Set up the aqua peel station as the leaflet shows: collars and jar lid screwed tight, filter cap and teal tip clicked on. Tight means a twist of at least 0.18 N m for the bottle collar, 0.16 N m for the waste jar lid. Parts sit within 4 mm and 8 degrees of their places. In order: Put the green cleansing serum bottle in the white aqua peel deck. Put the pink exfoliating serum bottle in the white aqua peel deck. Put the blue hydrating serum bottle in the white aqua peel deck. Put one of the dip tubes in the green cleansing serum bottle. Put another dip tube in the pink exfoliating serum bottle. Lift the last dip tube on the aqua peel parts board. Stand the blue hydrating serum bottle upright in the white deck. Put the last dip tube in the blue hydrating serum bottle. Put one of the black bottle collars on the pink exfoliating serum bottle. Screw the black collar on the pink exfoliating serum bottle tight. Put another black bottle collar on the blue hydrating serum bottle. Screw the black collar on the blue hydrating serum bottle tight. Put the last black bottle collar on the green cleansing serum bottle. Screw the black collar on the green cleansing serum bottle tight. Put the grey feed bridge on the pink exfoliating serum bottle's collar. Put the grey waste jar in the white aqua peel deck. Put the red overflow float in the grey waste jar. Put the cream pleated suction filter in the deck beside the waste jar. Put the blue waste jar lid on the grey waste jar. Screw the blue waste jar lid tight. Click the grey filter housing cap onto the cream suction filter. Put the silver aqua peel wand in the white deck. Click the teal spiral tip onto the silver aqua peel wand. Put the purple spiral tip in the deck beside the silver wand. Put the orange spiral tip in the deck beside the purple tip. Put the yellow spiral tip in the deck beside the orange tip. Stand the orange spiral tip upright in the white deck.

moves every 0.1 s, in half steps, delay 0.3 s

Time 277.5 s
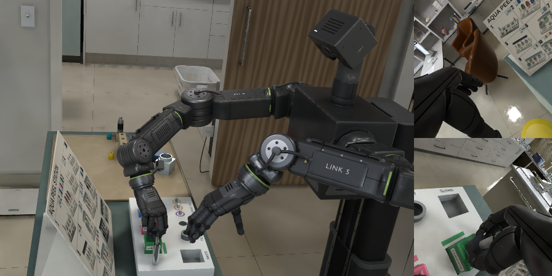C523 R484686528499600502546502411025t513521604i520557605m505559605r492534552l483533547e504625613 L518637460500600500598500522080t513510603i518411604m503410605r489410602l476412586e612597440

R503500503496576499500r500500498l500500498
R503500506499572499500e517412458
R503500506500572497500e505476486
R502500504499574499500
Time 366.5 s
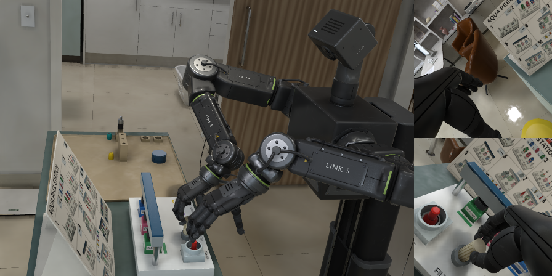C523 R505685544498600498407498463016t512524604i520552605m506552606r492536548l481535543e505606617 L518637460500600500598500522080t513510603i518411604m503410605r489410602l476412586e612597440

R504540501499500501500e497524486
R503536503
R501526501
R503514503
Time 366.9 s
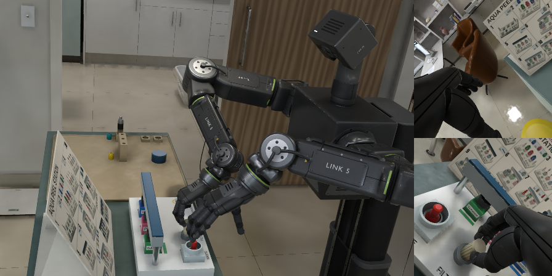C523 R506689544498600498407498463016t512524604i520552605m506552606r492536548l481535543e504610615 L518637460500600500598500522080t513510603i518411604m503410605r489410602l476412586e612597440

R501506501
hold
Ri499495498m499496498
Rt501509498m499495498r500500499
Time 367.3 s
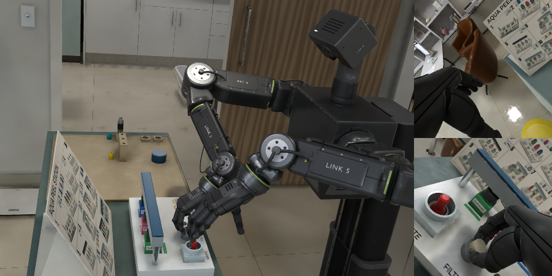C523 R506693544498600498407497463015t512524604i520552605m506552606r492536548l481535543e504612615 L518637460500600500598500522080t513510603i518411604m503410605r489410602l476412586e612597440

Rt501507499i500496499m500496499
R500500503t501502500i500499500m500499500r499500500
R500498503t500499500i500501500m501501500r500500501
Ri500502500m500502500
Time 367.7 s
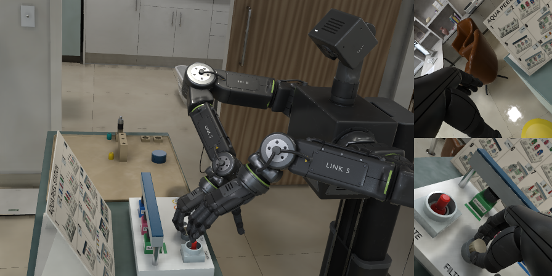C523 R506693544498600498407497463015t512524604i520551605m505552605r492536547l481535543e504612615 L518637460500600500598500522080t513510603i518411604m503410605r489410602l476412586e612597440

R502494504i499500500m500501500
R503480503i500501500m500501500
R502460504t500497500i500504500m500504500
R496426510501496501500t500489500i500512500m500511500r500500502l501499502
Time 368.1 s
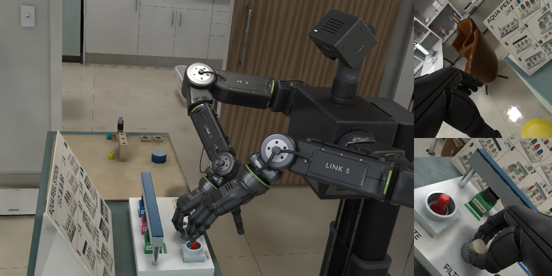C523 R506693544498600498407497463019t512522604i520553605m506554605r492536548l481535543e504612615 L518637460500600500598500522080t513510603i518411604m503410605r489410602l476412586e612597440

R490400520501492501500t500485500i500516500m500515500r500500503l501498503e515424546
R471394544500488500500t501483500i500517500m500517500r500498505l501499504e525418577
R453406566500486500500t501483500i500517500m500517500r500499503
R440430592501484499500t500485500i500515500m500515500l500500503
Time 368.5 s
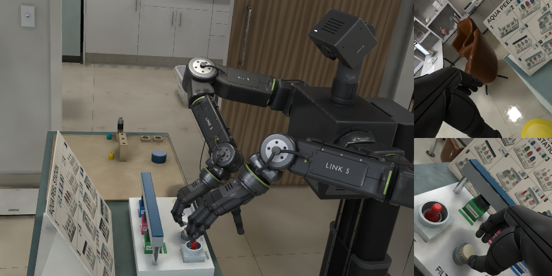C523 R505682545497600498408497461038t512513604i520564605m506564606r492536550l482533545e505604619 L518637460500600500598500522080t513510603i518411604m503410605r489410602l476412586e612597440

R440452610501482499500t500492500r500500502
R442472623500482497500
R446486630500482500500l500500501e568526648
R449498630500482500500r500499501e573548637
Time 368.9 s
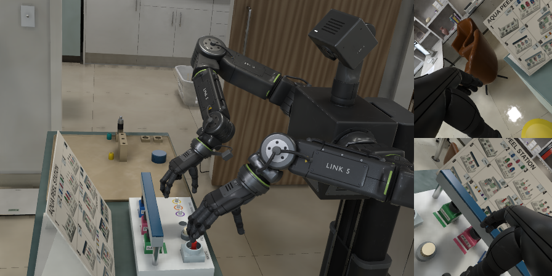C523 R495669559498600498412497453077t512494604i520584606m506583606r492535554l482533549e512595641 L518637460500600500598500522080t513510603i518411604m503410605r489410602l476412586e612597440

R452506627500482500500e575562620
R453510625501480499500e578564607
R455510627503480500500
R458514626501482501500
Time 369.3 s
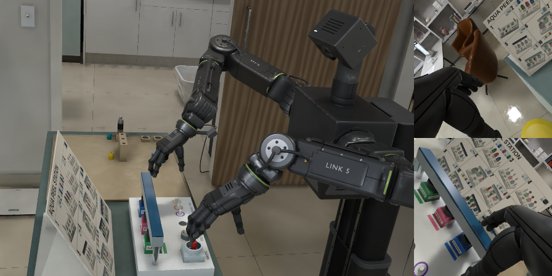C523 R486667581499600498418498443077t513494605i520585605m506584606r492534555l482533550e524602666 L518637460500600500598500522080t513510603i518411604m503410605r489410602l476412586e612597440

R462518628501482501500
R466520629501482501500
R469522632503480500500
R475524634503480500500
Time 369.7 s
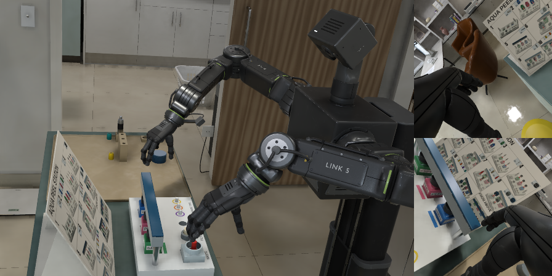C523 R478670603499600498425498434077t513494605i520585605m506584606r492533556l482533550e538611680 L518637460500600500598500522080t513510603i518411604m503410605r489410602l476412586e612597440

R478526637503480500500
R485528635501480501500
R490530632501480501500
R497530630501480501500
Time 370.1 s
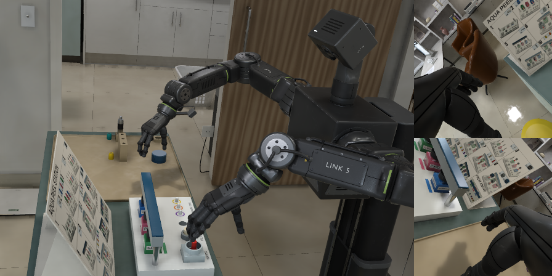C523 R473674627500600499433499426077t513494605i520585605m506584606r492533556l482533550e548616686 L518637460500600500598500522080t513510603i518411604m503410605r489410602l476412586e612597440

R502532632503480500500
R507536634503480500500
R514540632503482500500
R520546618503482500500
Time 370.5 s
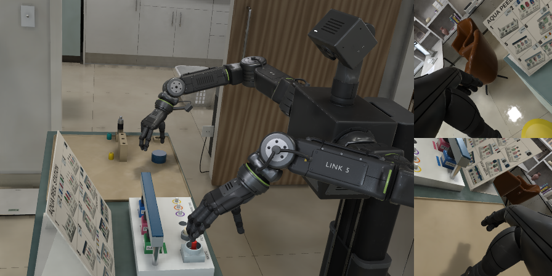C523 R472680650500600499443499418077t513494605i520585605m506584606r492533556l482533550e553619688 L518637460500600500598500522080t513510603i518411604m503410605r489410602l476412586e612597440

R521552595503484500500
R515552560
R510546531503494500500
R503528511
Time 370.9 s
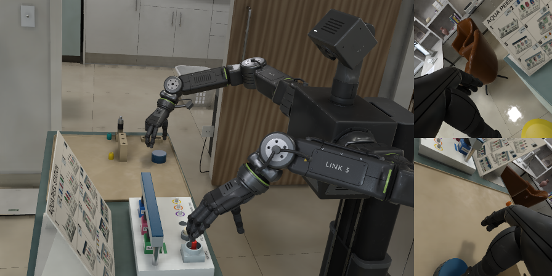C523 R474688671500600499452499412077t513494605i520585605m506584606r492533556l482533550e553621688 L518637461500600500598500522080t513510603i518411604m503410605r489410602l476412586e612597440

R503512503
hold
hold
hold
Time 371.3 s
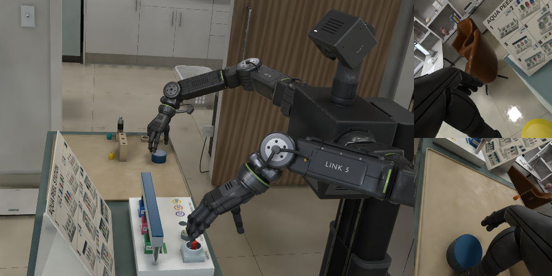C523 R475694675500600500454500411077t513494605i520585605m506584606r492533556l482533550e550621687 L517637461500600500598500522080t513510603i518411604m503410605r489410602l476412586e612597440

hold
hold
R501498496
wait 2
R503498497
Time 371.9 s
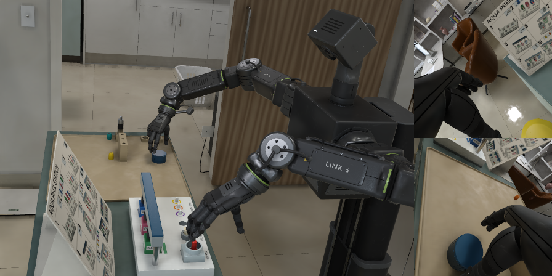C523 R475694675500600500454500411077t513494605i520585605m506584606r492533556l482533550e550621687 L518637461500600500598500522080t513510603i518411604m503410605r489410602l476412586e612597440

hold
hold
hold
R503506503
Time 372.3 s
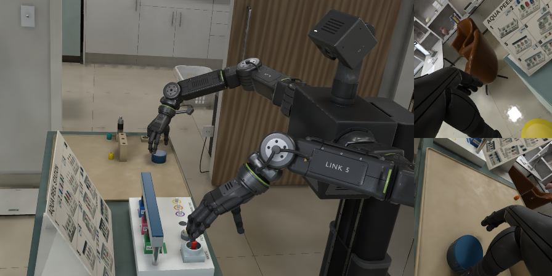C523 R475694675500600500454500411077t513494605i520585605m506584606r492533556l482533550e551621687 L518637461500600500598500522080t513510603i518411604m503410605r489410602l476412586e612597440

R503516506
R502530504
R501536501501500501500
R501534501
R503526500t500503500i500498500m500498500
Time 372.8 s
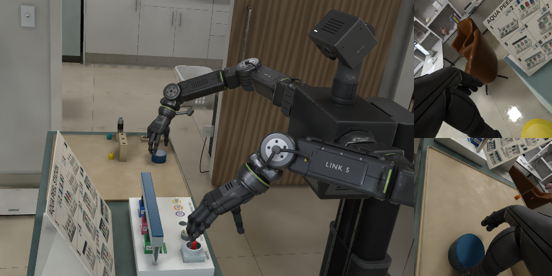C523 R475697675500600500454500411077t513494605i520585605m506584606r492533556l482533550e549622687 L518637461500600500598500522080t513510603i518411604m503410605r489410602l476412586e612597440

R503516500t500508500i500492500m500493500
Rt500512500i500489500m500489500
Rt500511500i500490500m500489500
Rt500511500i500490500m500489500
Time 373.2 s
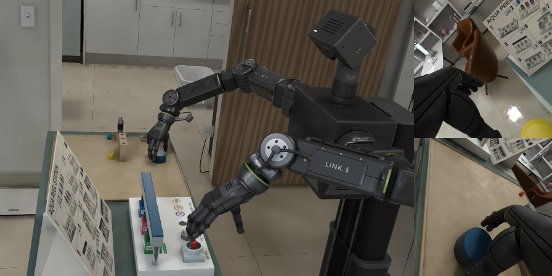C523 R475702676500600501454500411070t513498605i520581606m506581606r492533556l482533550e547623686 L518637461500600500598500522080t513510603i518411604m503410605r489410602l476412586e612597440

Rt500501500i500501500m500499500
Rt500506500i500498500m500498499r500500499l500500499
Rt500512499i500496500m500495499r500500497l501500498
R501496499t501515498i500493499m499493498
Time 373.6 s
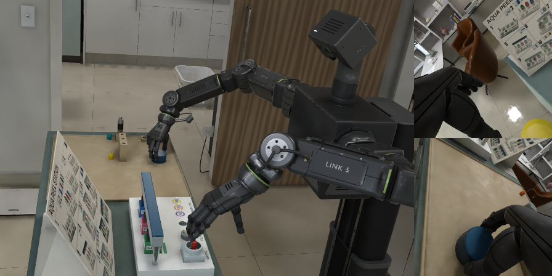C523 R475702676500600501454501411050t513508605i520571606m506571606r492533555l482533550e547623686 L518637461500600500598500522080t513510603i518411604m503410605r489410602l476412586e612597440

R501488499r500500497l501500498
R500476500t501514498i499491499m500490498l500500498
R501468501t501515498r500500498l500500498
R501466501r500500498l500500498
R503476500r500500498
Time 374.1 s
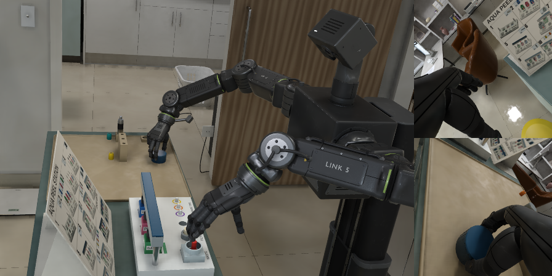C523 R475701675500600501454501411045t513512605i520570605m505570605r492533552l483533547e548623686 L518637461500600500598500522080t513510603i518411604m503410605r489410602l476412586e612597440

Rr500500498l500501498
hold
hold
R505492483500494500500m500492499r500501499l500501499
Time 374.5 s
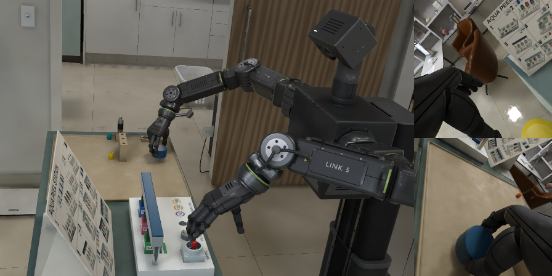C523 R475697676500600501454501411045t513511605i520569605m505569605r492533550l482533545e550622687 L518637461500600500598500522080t513510603i518411604m503410605r489410602l476412586e612597440

R511488461500486500500
R518484430500476500500
R524482403499468501500
R529480383499462501500t500515498r499501499
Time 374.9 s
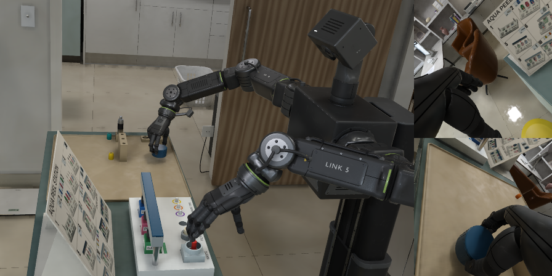C523 R475696674500600501456501410045t513511605i520569605m505569605r492534548l482534544e550622687 L518637461500600500598500522080t513510603i518411604m503410605r489410602l476412586e612597440

R532478373499458499500
R535476370499456499500
R535474370499456499500
R534474368500456500500
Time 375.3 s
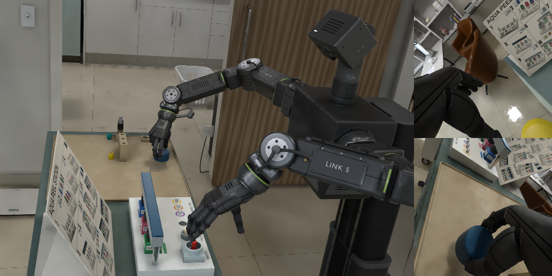C523 R479693657499600501474501403045t513511605i520569605m505569605r492535548l482535543e550621687 L518637461500600500598500522080t513510603i518411604m503410605r489410602l476412586e612597440

R531476368500456500500e449492475
R531478368499456499500e439488469
R531478368499456499500e434486459
R531478368499456499500e430486452
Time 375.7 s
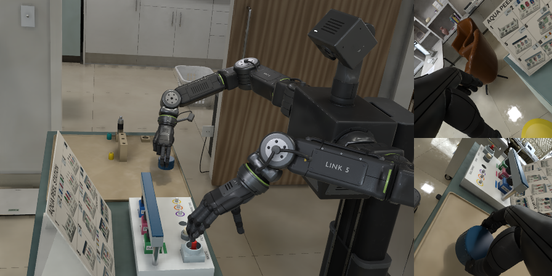C523 R485689634499600501500501400045t513512605i520569605m505569605r491535547l482535543e545620684 L518637460500600500598500522080t513510603i518411604m503410605r489410602l476412586e612597440

R529476370497458500500e425486443
R529474370497458500500
R532474370499458501500
R536474368500456500500
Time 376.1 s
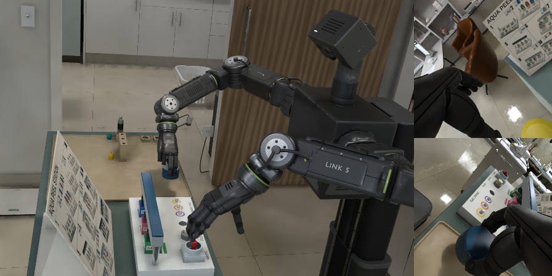C523 R489686611500600501527501404045t513512605i520569605m505569605r491535547l482535543e533618676 L518637460500600500598500522080t513510603i518411604m503410605r489410602l476412586e612597440

R538474367500456500500e423484403
R535474367499458499500e426486392
R532474367499458499500e432490384
R534478368497458500500e441496378
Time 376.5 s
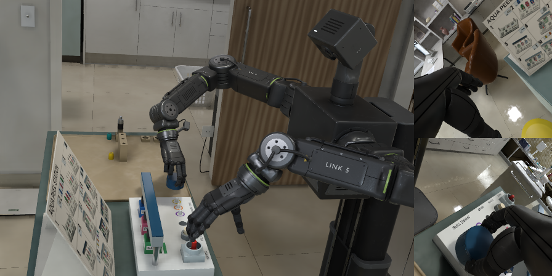C523 R495681588499600501551501414045t513512605i520569605m505569605r491535547l482535543e519616662 L518637460500600500598500522080t513510603i518411604m503410605r489410602l476412586e612597440

R532482370497458500500e449500369
R535486370499458501500e458504362
R538490369499458501500e469504356
R538492369499458501500e480510349
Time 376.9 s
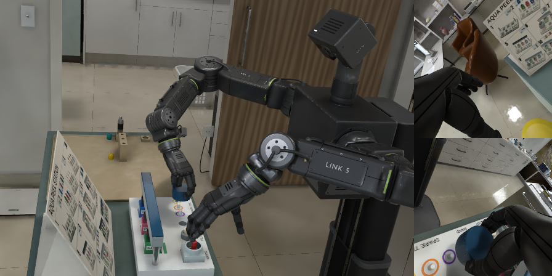C523 R500677564500600501571501430045t513512605i520569605m505569605r491535547l482535543e508614641 L518637460500600500598500522080t513510603i518411604m503410605r489410602l476412586e612597440

R537494374497460500500e493512353
R533502387497462500500
R527512405499468501500
R518520435499478501500
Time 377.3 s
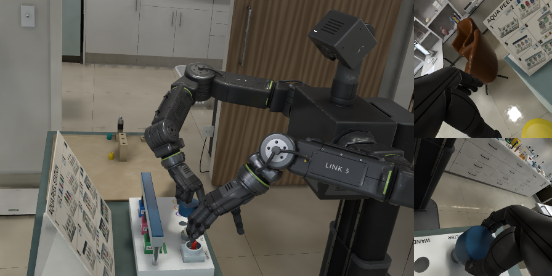C523 R506676541500600501587501451045t512512605i520569605m505569605r491535547l482535543e504615615 L518637460500600500598500522080t513510603i518411604m503410605r489410602l476412586e612597440

R510526463499488501500
R504520487499494501500
R501510499
hold
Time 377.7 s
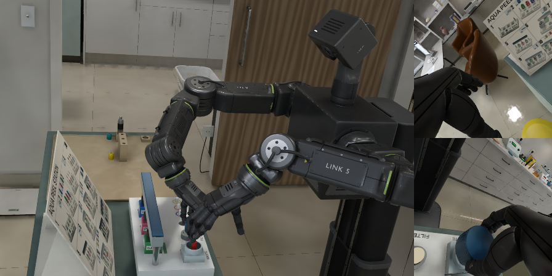C523 R510678525500600501595500467045t512512605i520569605m505569605r491535547l482535543e506619599 L518637460500600500598500522080t513510603i518411604m503410605r489410602l476412586e612597440

hold
hold
hold
hold
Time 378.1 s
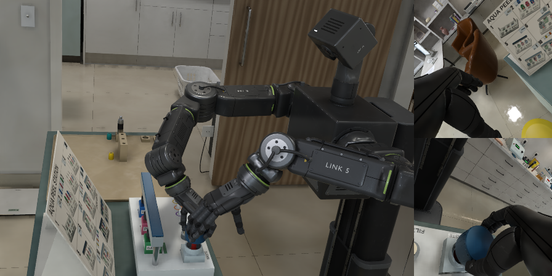C523 R510680524499600500595501469045t512512605i520569605m505569605r491535547l482535543e506620598 L518637460500600500598500522080t513510603i518411604m503410605r489410602l476412586e612597440

R502500507
hold
hold
R502498504
hold
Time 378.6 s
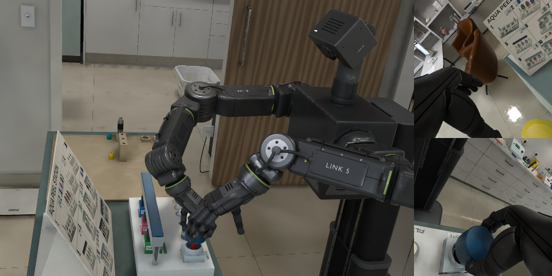C523 R510680524499600500595501469045t512512605i520569605m505569605r491535547l482535543e506620598 L518637460500600500598500522080t513510603i518411604m503410605r489410602l476412586e612597440

hold
R501504501
R500512500t502515498r500501499
R499518499
R499520501
R500516503
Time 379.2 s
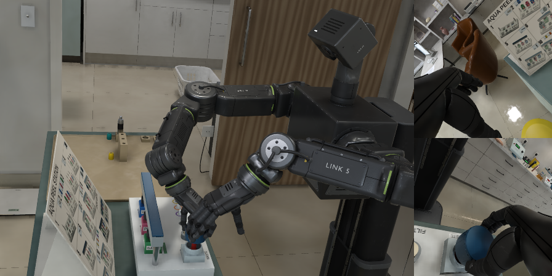C523 R510681524499600500595501469045t512512605i520569605m505569605r491535547l482535543e506621598 L518637460500600500598500522080t513510603i518411604m503410605r489410602l476412586e612597440

R500514503
R500510503
R501510501
R501508501
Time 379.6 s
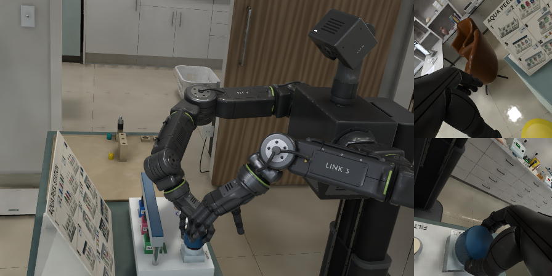C523 R510684524499600500595501469045t513511605i520569605m505569605r491536547l482535543e506623597 L518637460500600500598500522080t513510603i518411604m503410605r489410602l476412586e612597440

R501508501e503498494
Rt500515497i498492499m501492499
hold
hold
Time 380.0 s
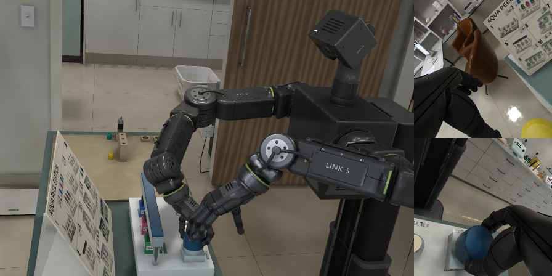C523 R510686524499600500595501469045t513511605i520569605m505569605r491536547l482535543e506624597 L518637460500600500598500522080t513510603i518411604m503410605r489410602l476412586e612597440

hold
hold
Re502522504
Re502540504
Re505552510
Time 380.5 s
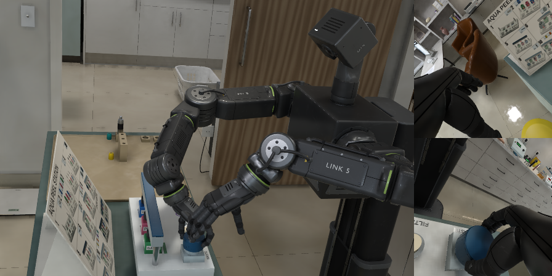C523 R510686523499600500595501469045t513511604i519569605m506569605r491536547l482535543e506623596 L518637460500600500598500522080t513510603i518411604m503410605r489410602l476412586e612597440

R502500504500516500500
R502500504500556500500
R501500501500594500500
R500500503500616500500e486480590
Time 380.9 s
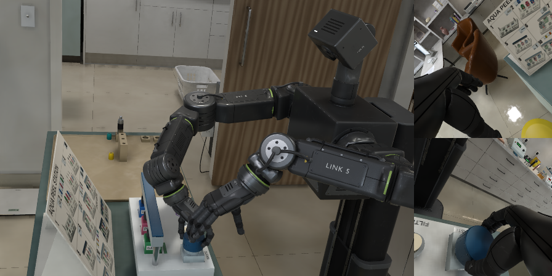C523 R510686524499600500595501469045t513511604i519569605m506569605r491536547l482535543e507630599 L518637460500600500598500522080t513510603i518411604m503410605r489410602l476412586e612597440

R500502503499622499500
R500502503497618500500
R501500501497612500500e496416529
R503500503497604500500
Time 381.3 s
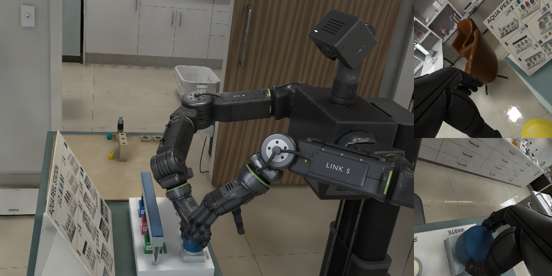C523 R509687524499600502565502424045t513511604i519569605m506569605r491536547l482535543e504628612 L518637460500600500598500522080t513510603i518411604m503410605r489410602l476412586e612597440

R504502504497598497500
R504502504497600497500
R502502504497610500500
R500500503497620503500e501546466
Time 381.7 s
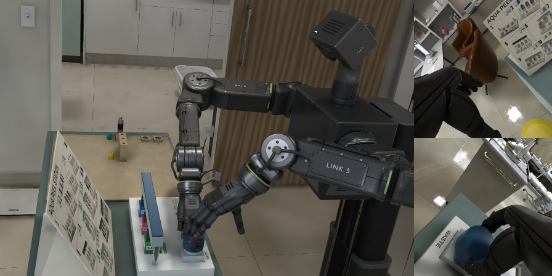C523 R509687524499600502503502400045t513511604i519568605m506568605r491536547l482535543e504615616 L518637460500600500598500522080t513510603i518411604m503410605r489410602l476412586e612597440

R500500500497626503500e503532440
R501500499499628501500e508492405
R501500499500628503500e520450380
R501500499502612504500t501510499i500496500m500496499e531424374
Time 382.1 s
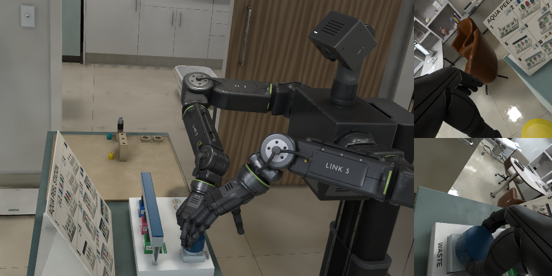C523 R510687524501600501441501419045t512511604i519568605m506568605r491536547l482535543e504621612 L518637460500600500598500522080t513510603i518411604m503410605r489410602l476412586e612597440

R500500500502576504500t501502500i500499500m500499500e531434404
R500500503503542503500t502500500i500501500m500501500
Rt502499500i500502500m500502500
R499500504501490501500t502499500i500503500m500503500e503486497
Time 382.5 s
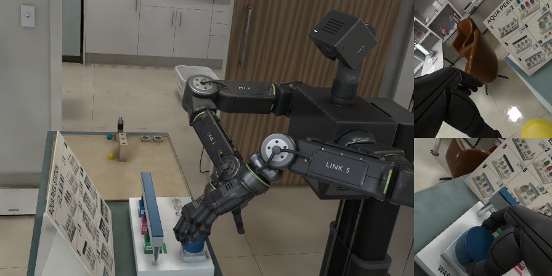C523 R510687524501600499402501478045t510510604i519568605m506568605r491536547l482535543e508612593 L518637460500600500598500522080t513510603i518411604m503410605r489410602l476412586e612597440

R500500503500446500500t502499500i500504500m500503500e497468524
R503500503500408500500t502494500i500507500m500507500r500500501l500500501e484478562
R503498503500384500500t502492500i500507500m500507500r500499503l501498503e475508596
R502496504500376500500t501494500r500498506l500498504e475530604
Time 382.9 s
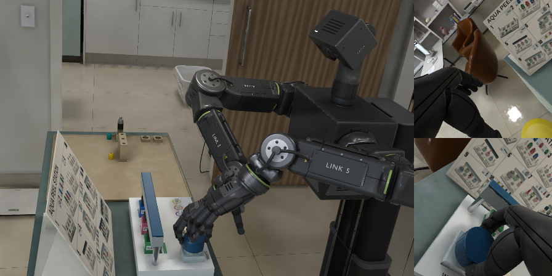C523 R510687524500600500401500484051t511507604i519570605m506570605r491536547l482535543e509608592 L518637460500600500598500522080t513510603i518411604m503410605r489410602l476412586e612597440

R500496506500374500500t500498500l500499502
R502498504499380501500l500500501
R500498503497396500500r500500502l500500501e503466524
R501496501499414499500e506464503
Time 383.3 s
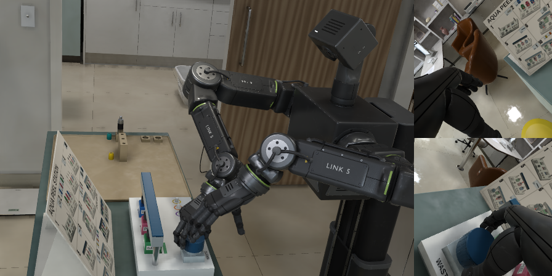C523 R510687523501600501433502426065t513499604i519578605m506577605r492534551l482533546e505609607 L518637460500600500598500522080t513510603i518411604m503410605r489410602l476412586e612597440

R499496501497424500500r500500502l500500501e503484500
R497496500497426500500l501500501e492542520
R497496500496422499500l501500501e486602533
R500498503497416497500r500500501l501500501
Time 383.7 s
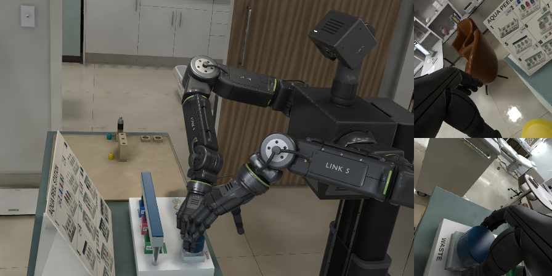C523 R510687524500600502488502401065t512500604i519578605m506578605r492534554l482533547e505604610 L518637460500600500598500522080t513510603i518411604m503410605r489410602l476412586e612597440

R502498504499404499500l500500502
R503500503499390499500
R506498500499380499500e511560426
R506498500499376499500t500504500i501497500m500498500e517532407
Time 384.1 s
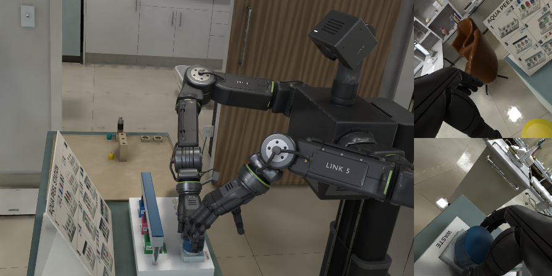C523 R509687524499600501535501406065t512500604i519578605m506578605r492534555l482533549e504620614 L518637460500600500598500522080t513510603i518411604m503410605r489410602l476412586e612597440

R506496503499402499500t500510500i501491500m500493500e514504413
R504498504500438500500t500514500i500487500m500488500
R503498506t500503500i500498500m499499500
R503498506501490501500t501506500i500498500m499498500r500500499l500500499
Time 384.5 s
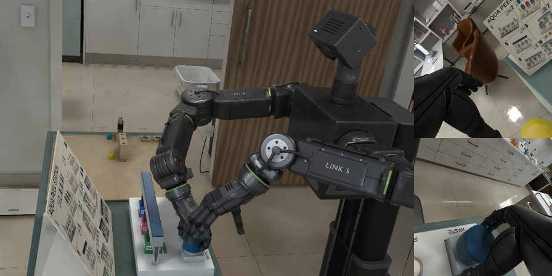C523 R510687523500600500587500451061t512502604i520576605m506576605r492534556l482533550e506628601 L518637460500600500598500522080t513510603i518411604m503410605r489410602l476412586e612597440

Rt501512499i499495500m500497499r500500497l501500498
R501500501500502500500t501515499i499492500m500493499
R501500501499534501500i499492500r500500497l501500498e493490529
R502502504499576501500t501515498i500490499m500492499l500500498
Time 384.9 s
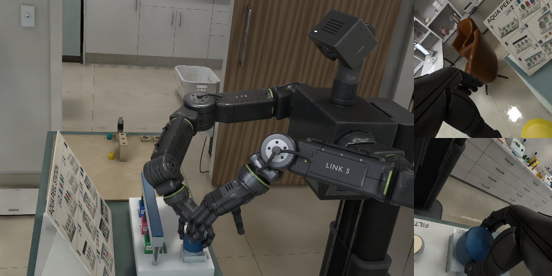C523 R510687524500600500595500469048t513510604i520570605m505571605r492534555l482533550e506627598 L518637460500600500598500522080t513510603i518411604m503410605r489410602l476412586e612597440

R500502506499608501500r500500498e484466586
R500500506500622500500r500500498l500500498 Le499502499
R500500506499618499500r500500498
R502500504497608500500e504396517
